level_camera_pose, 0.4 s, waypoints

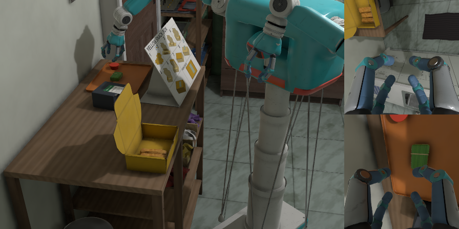R -308 820 1968, -34 94 8, 44 24 -86, 52, tips 0 -33 123, 33 0 123, 0 33 123, -33 0 123. L 234 560 1181, -33 94 -11, 81 34 48, 38, tips 0 26 123, 26 0 123, 0 -25 123, -26 0 123. Base. Camera 953, -1 51 86, 100 2 0
R423705742466594508544524414052t500500500i500500500m500500500r500500500 L559640545467594489581534548038t500500500i500500500m500500500r500500500 B500500500

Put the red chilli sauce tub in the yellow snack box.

R420714775462592512542529414052t500501500r501500500 Lt500499500
